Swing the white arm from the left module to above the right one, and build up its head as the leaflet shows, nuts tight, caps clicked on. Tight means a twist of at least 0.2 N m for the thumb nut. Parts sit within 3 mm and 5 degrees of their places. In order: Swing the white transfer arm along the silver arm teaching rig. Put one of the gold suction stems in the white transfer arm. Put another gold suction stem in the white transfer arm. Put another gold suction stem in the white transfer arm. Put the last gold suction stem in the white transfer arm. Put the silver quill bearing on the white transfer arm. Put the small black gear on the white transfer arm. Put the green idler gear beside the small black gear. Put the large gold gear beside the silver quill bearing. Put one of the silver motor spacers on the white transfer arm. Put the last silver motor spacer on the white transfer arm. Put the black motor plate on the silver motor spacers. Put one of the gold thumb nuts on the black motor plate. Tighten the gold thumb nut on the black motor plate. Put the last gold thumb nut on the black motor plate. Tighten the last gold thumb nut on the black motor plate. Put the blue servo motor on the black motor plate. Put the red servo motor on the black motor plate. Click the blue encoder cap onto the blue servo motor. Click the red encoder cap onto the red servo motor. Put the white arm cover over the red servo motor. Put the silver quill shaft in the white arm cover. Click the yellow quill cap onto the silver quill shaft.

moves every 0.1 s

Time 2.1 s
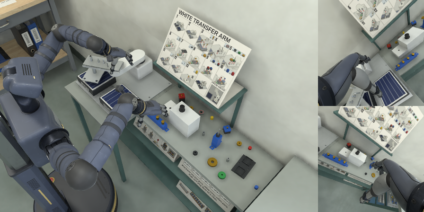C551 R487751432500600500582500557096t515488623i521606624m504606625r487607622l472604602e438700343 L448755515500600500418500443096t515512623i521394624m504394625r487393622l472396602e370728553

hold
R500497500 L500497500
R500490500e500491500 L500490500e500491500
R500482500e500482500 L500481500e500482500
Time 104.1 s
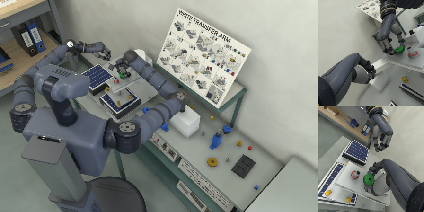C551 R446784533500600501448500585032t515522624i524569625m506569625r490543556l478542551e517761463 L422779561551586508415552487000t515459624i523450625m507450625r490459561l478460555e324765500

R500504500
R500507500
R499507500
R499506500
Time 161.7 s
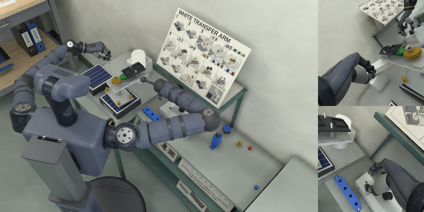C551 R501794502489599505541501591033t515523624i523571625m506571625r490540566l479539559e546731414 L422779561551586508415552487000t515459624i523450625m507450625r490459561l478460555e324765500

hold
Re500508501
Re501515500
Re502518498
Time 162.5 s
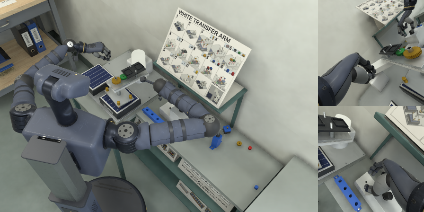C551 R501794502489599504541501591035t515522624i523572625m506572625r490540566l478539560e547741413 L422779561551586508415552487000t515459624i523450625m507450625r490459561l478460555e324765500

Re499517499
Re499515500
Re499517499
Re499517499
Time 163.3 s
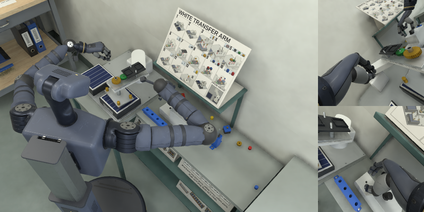C551 R501794502489599504541501591035t515522624i523572625m506572625r490540566l478539560e545755413 L422779561551586508415552487000t515459624i523450625m507450625r490459561l478460555e324765500

Re495522501
Re494524501
Re493525502
Re491527503
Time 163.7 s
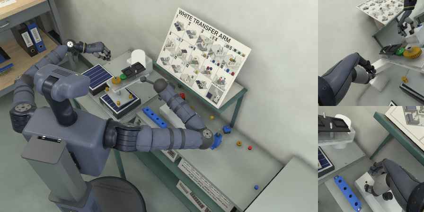C551 R501794502488599505541501591035t515522624i523572625m506572625r490540566l478539560e543765413 L422779561551586508415552487000t515459624i523450625m507450625r490459561l478460555e324765500

Re488529505
Re489525504
hold
hold
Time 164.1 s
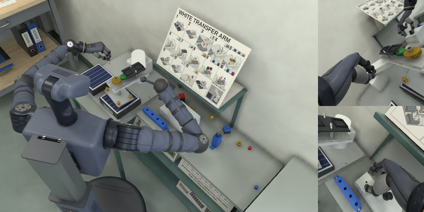C551 R501794502489599504541501591035t515522624i523572625m506572625r490540566l478539560e539775414 L422779561551586508415552487000t515459624i523450625m507450625r490459561l478460555e324765500

hold
hold
Re493513503
Re485526506
R499500500e482531507
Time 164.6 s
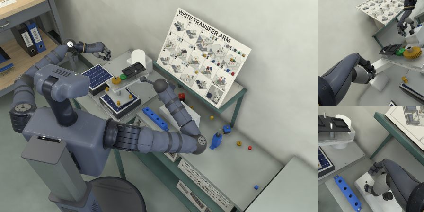C551 R501794502488599505541501591035t515522624i523572625m506572625r490540566l478539560e536780415 L422779560551586508415552487000t515459624i523450625m507450625r490459561l478460555e324765500

Re480529508
R500500500e478529509
Re479525508
hold
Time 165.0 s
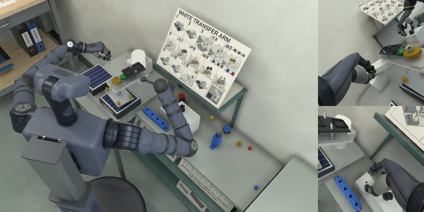C551 R501794502488599505541501591035t515522624i523572625m506572625r490540566l478539560e528792419 L422779561551586508415552487000t515459624i523450625m507450625r490459561l478460555e324765500

hold
hold
R513501489500496501500
R526503477501491502500
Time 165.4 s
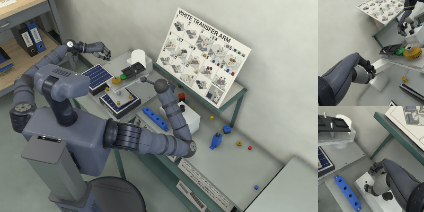C551 R502794500488599504539501592035t515522624i523572625m506572625r490540566l478539560e528792416 L422780561551586508415552487000t515459624i523450625m507450625r490459561l478460555e324765500

R533502466501489502500e514492444
R535499461501490502500e507493443
R536498460501493501500e499497447
R536499460e492503454
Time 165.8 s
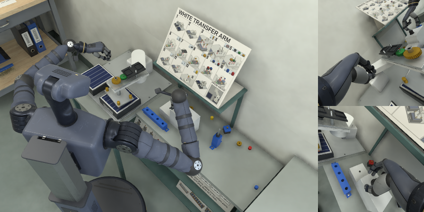C551 R517794484485599504526500597035t515522624i523572625m506572625r490540566l478539560e531790392 L423779560551586508415552487000t515459624i523450625m507450625r490459561l478460555e324765500

R537502461500500501500e486509462
R540505463499502501500e483511469
R542511467499505501500
R543516471500506500500
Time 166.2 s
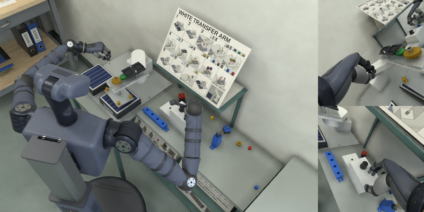C551 R533796468484599505529500596035t515522624i523572625m506572625r490540566l478539560e524794378 L422779560551586508415552487000t515459624i523450625m507450625r490459561l478460555e324765500

R543523477500507500500
R541529484499507500500
R535537496499506501500
R528542509500504501500
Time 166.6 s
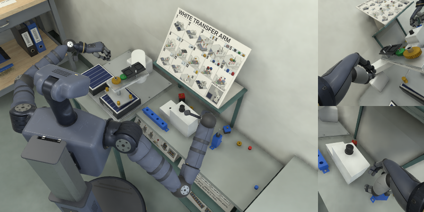C551 R551808461483598506537500593035t515522624i523572625m506572625r490540566l478539560e518798373 L422779560551586508415552487000t515459624i523450625m507450625r490459561l478460555e324765500

R520543523500501500500
R514539534500498499500
R511531543501494500500
R509523548501491500500
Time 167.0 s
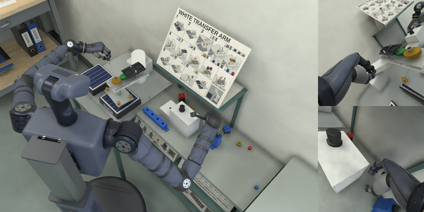C551 R558825474482598506534501594035t515522624i523572625m506572625r490540566l478539560e520799383 L422779560551586508415552487000t515459624i523450625m507450625r490459561l478460555e324765500

R501516551501489500500
R492511551501489500500
R485508544501492500500
R483506534501496500500
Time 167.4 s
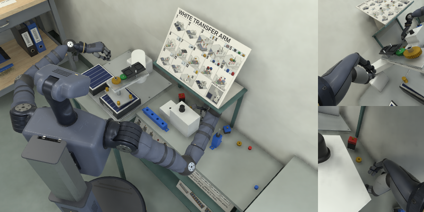C551 R557831494480598504520501598035t515522624i523572625m506572625r490540566l478539560e525798400 L422779561551586508415552487000t515459624i523450625m507450625r490459561l478460555e324765500

R488503520501498500500
R495500507
hold
hold
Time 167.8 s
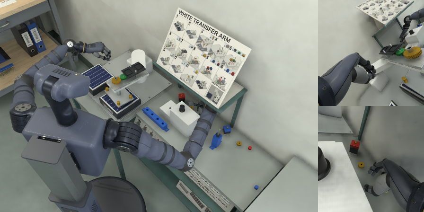C551 R554832499480598504519500598035t515522624i523572625m506572625r490540566l478539560e524799404 L422779561551586508415552487000t515459624i523450625m507450625r490459561l478460555e324765500

R493500509499500496500
R486502517499500493500
R483503521499500492500
R483503522499500492500
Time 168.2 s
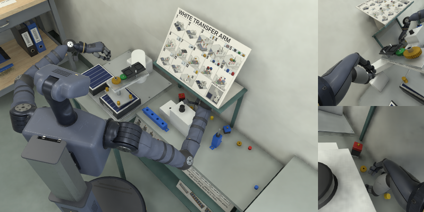C551 R549833504488599502518500598035t515522624i523572625m506572625r490540566l478539560e523800407 L422779561551586508415552487000t515459624i523450625m507450625r490459561l478460555e324765500

R484503521499500491500
R485505519499500492500
R489508513499500494500
R494510507t500504500i500496500m500496500
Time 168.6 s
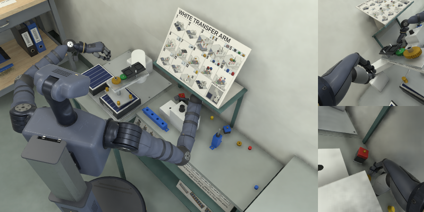C551 R544835512499600500518500598035t515522624i523572625m506572625r490540566l478539560e520801413 L422779561551586508415552487000t515459624i523450625m507450625r490459561l478460555e324765500

R498507502t500505500
Ri500496500m500495500
Rt500504500i500496500m500495500
R500500500t500503500i500496500m500495500
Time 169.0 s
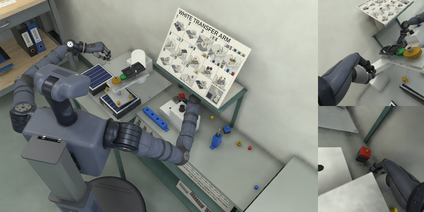C551 R543837513500600500518500598025t515527624i523567625m506566625r490540566l478539560e520802413 L422779561551586508415552487000t515459624i523450625m507450625r490459561l478460555e324765500

Rt500503500i500496500m500495500
Rt500499500i500495500m500501500
Ri500495500
Rt500506498i500498499m500496498
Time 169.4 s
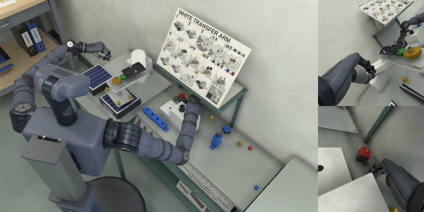C551 R543837513500600500518500598023t515526624i524563626m506565625r490540566l478539560e520802414 L422779561551586508415552487000t515459624i523450625m507450625r490459561l478460555e324765500

Rt501513497i499497499m500493498r500500497l501500497
Rt501510498i500499499m500495499
R501498499t501511498i499497499m500496499r500500497
R506489494t501512497i499495498m500494498r500500497l501501497
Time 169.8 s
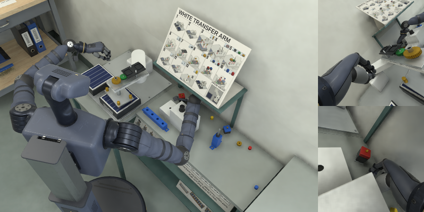C551 R543837513500600500518500598020t515529624i524564625m506564625r490540563l479539557e520802413 L422779561551586508415552487000t515459624i523450625m507450625r490459561l478460555e324765500

R513480487t501511497
R523482474r500500497e511493481
R530490463500499500500r500500497l500500498
R531495457
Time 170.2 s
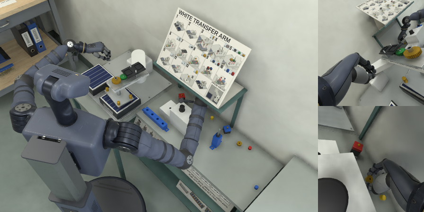C551 R552831502500600500518500598020t515529624i523563625m506564625r490540560l479540554e524799405 L422780561551586508415552487000t515459624i523450625m507450625r490459561l478460555e324765500

R528496454r500501497l500500498
R521496450
R513494448t501512497m500493497l500501499
R503490448499499500500t501513496i499494498m500492497r499501499l500501499
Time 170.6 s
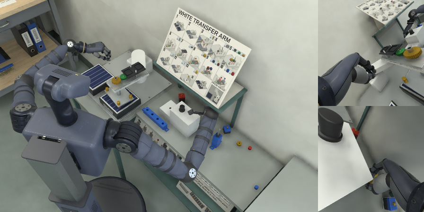C551 R561829481500600501518499598020t515529624i523563625m506564625r490541557l479540552e525796387 L422779561551586508415552487000t515459624i523450625m507450625r490459561l478460555e324765500

R495485450499498500500t501515496i499493498e489498459
R487477456499496500500t502516496m500491497r500502499l500501499e488498465
R480468464499494500500
R475461476499491500500
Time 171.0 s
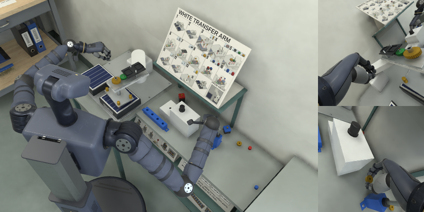C551 R556819462501600501512499599019t516529624i524563625m507564625r490543556l478542551e520794371 L422779560551586508415552487000t515459624i523450625m507450625r490459561l478460555e324765500

R472458488499489501500
R467460501499487501500
R461465511499487501500
R457474519499488501500
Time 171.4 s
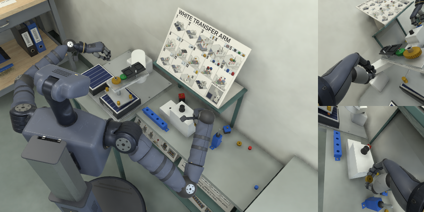C551 R542802462501600500494500600019t516529624i524563625m507563625r490543556l478542551e524790371 L422779560551586508415552487000t515459624i523450625m507450625r490459561l478460555e324765500

R455481524500489501500
R454486527500490501500
R455489529500491500500
R455490530500491500500
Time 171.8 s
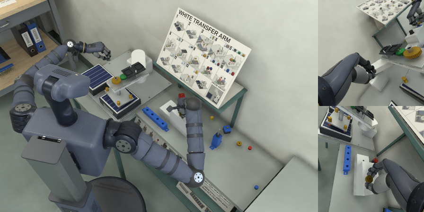C551 R523796473501600500479501598019t516529624i524563625m507564625r490543556l478542551e533782379 L422779560551586508415552487000t515459624i523450625m507450625r490459561l478460555e324765500

R455489530501491501500
R458489528501493501500
R463489526501494501500e510488539
R464487526501494501500e499508548
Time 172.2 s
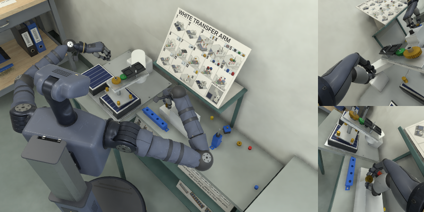C551 R506791485501600499468501595019t516529624i524563625m507564625r490543556l478542551e541772394 L422779561551586508415552487000t515459624i523450625m507450625r490459561l478460555e324765500

R463485528501494501500e492517556
R462484531501494501500
R461483533500493500500
R461482535500493500500
